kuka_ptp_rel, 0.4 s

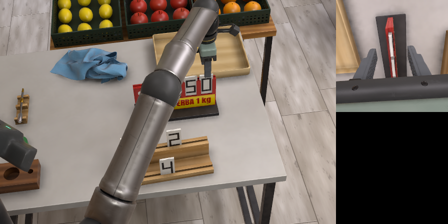R joints 40 51 18 50 -14 81 65, 611 -365 187, 0 0 -100, -100 2 0, 50. Torso joints 469. Camera -630 -139 1356, 68 -5 -74, -13 -99 -6

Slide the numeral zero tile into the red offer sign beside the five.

PTP_REL {A1 1.56, A2 -9.01, A3 0.21, A4 7.49, A5 1.94, A6 1.50, A7 0.01}
